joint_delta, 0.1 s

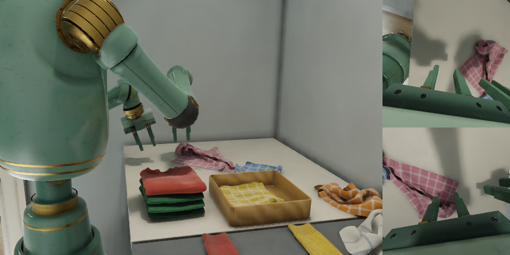R joints 49 3 -58 85 84 -130 47, 449 5 896, 6 1 -100, -87 49 -4, 35. L joints 14 14 -49 123 50 -132 -14, 344 68 870, 33 -3 -94, 86 -39 32, 36. Torso joints 380. Base. Camera -233 -977 1222, 58 78 -24, 81 -59 1

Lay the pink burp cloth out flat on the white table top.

R489488497487481513567500 B500500500
